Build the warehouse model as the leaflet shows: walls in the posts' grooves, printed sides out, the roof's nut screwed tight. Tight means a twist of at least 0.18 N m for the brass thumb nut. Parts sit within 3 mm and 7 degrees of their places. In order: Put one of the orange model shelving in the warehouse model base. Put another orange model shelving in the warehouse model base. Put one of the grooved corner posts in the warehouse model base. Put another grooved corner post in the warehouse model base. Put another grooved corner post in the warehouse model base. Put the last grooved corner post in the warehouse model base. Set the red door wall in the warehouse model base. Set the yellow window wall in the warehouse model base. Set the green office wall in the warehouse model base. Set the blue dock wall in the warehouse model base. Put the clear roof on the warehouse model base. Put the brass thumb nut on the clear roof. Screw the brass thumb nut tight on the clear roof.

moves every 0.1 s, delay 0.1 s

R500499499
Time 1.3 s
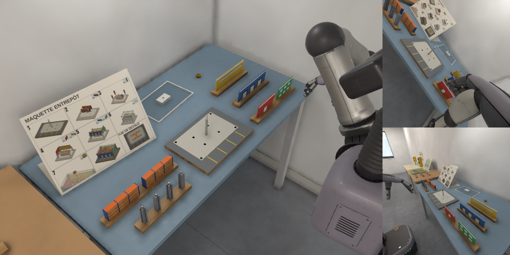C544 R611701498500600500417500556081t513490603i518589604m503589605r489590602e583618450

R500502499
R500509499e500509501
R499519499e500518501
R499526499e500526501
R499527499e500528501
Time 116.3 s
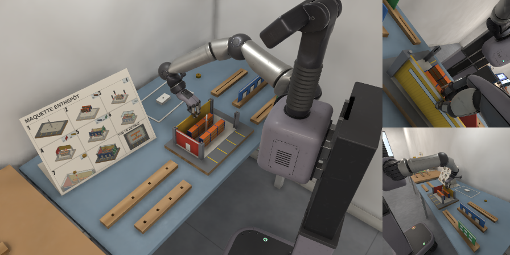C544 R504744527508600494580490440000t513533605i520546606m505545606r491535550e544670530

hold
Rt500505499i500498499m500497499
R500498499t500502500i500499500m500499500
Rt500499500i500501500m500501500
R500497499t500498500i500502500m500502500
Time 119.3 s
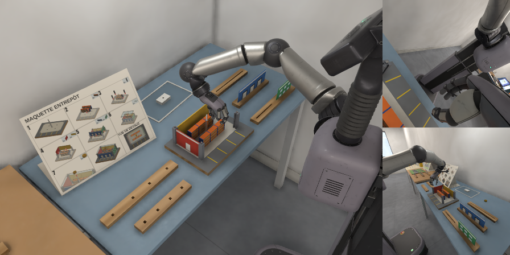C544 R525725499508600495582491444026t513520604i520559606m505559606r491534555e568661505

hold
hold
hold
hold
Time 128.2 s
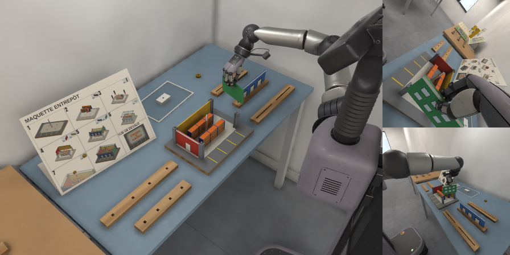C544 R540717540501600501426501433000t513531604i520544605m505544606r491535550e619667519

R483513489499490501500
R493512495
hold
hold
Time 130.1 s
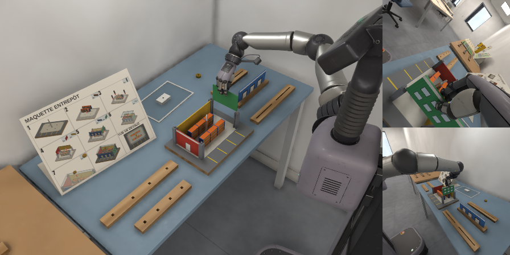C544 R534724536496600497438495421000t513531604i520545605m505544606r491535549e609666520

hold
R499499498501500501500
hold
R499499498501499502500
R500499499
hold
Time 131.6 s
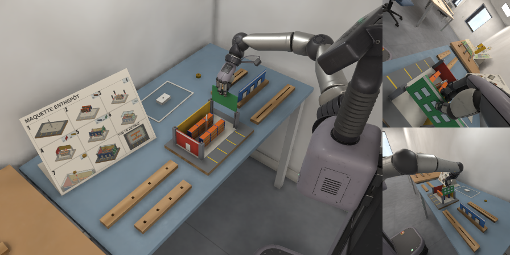C544 R534725536495600497439495421000t513531604i520545605m505544606r491535549e609666520

R500502499
R500502499m500496497
hold
hold
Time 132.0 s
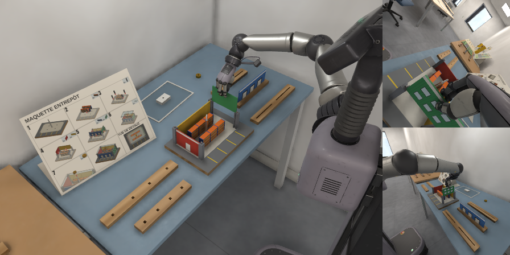C544 R534725536495600498439495421000t513531604i520545605m505544605r491535549e609666520

hold
R500508498
R499518498
R500529498500500499500
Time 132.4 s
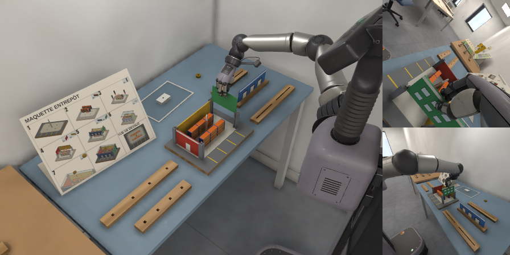C544 R534726536495600498439495421000t513531604i520545605m505544605r491535549e609666520

R500534499
R500534499
R501531499
R501524499
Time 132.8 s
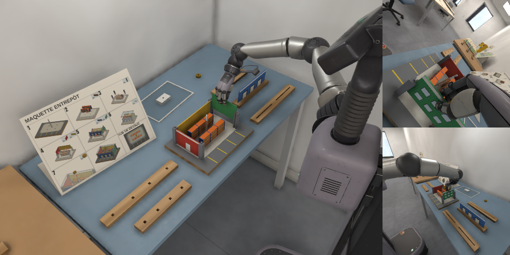C544 R534737536496600497439495421000t513531604i520545605m505544605r491535549e606669521

R500518499500500500500
R500510500
hold
hold
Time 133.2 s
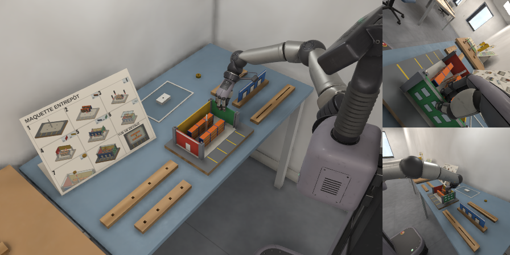C544 R534744536496600497439495421000t513531604i520545605m505544605r491535549e604672521

hold
Rt500505499m500497499
R500498499t500502500i500499500m500499500
R500497499t500499500i500501500m500501500
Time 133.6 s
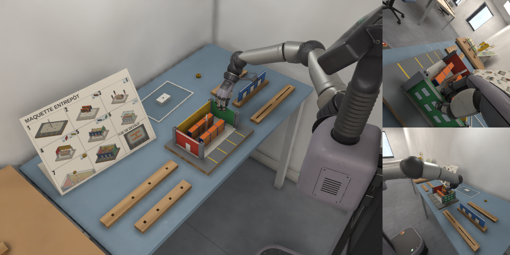C544 R534744536496600497439495421001t513531605i521545605m506544605r491535549e604672521

R500496499t500498500i500502500m500502500
R500495499t500497500i500504500m500503500
R500492499t500496500i500505500m500504500
R501482500500501499500t500490500i500511500m500512500r500499503
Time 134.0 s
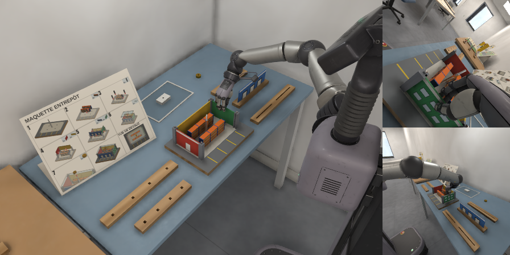C544 R534743536496600497439495421006t513528605i521548605m506547605r491535549e604672521

R502472502500503499500t500492500r500499504
R508466510500511499500r500499505
R515467519500519499500i499503500m500503500
R522476526499527499500r500500502
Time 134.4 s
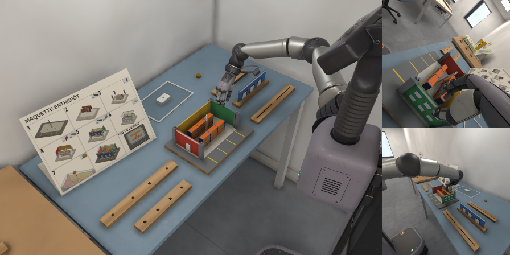C544 R535735538497600497434496425025t512520605i521558605m506558605r491534554e607669521

R524486530499530499500
R524495531499532498500
R523500532500532498500
R523503532500532498500
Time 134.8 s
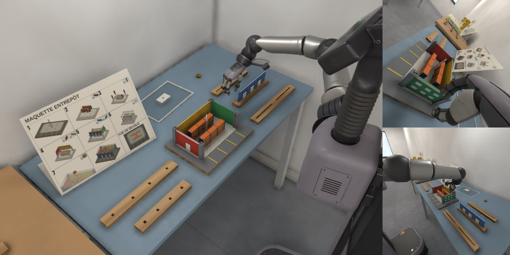C544 R543730548497600497412496452026t513520605i520559605m506558605r491534555e619670520

R524505533500532499500
R525505533500532499500
R525505532500532499500
R524504532501532498500
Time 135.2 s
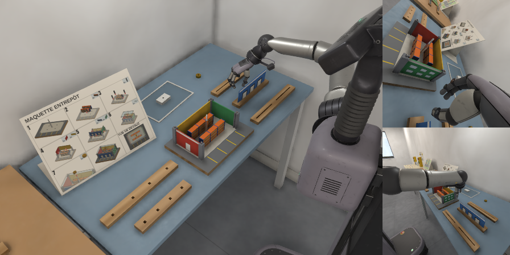C544 R551732559498600498401498487026t513520605i520559605m506558605r491534555e629676518

R524504532501532498500
R524504533501532498500
R525504533500532499500
R525504532500532499500
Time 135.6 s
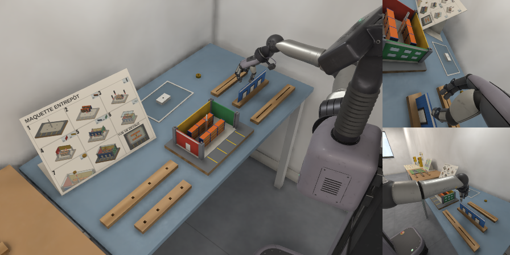C544 R559733571499600499403500524026t513520605i520559605m506558605r491534555e635686516

R524505530501531499500
R521507528501528499500
R518510524501524499500
R512513518501517499500
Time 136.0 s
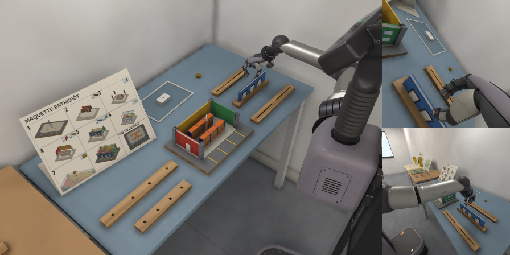C544 R567736581500600499417500555026t513520605i520559605m506558605r491534555e637689515

R507515510501511499500
R503511504
hold
hold
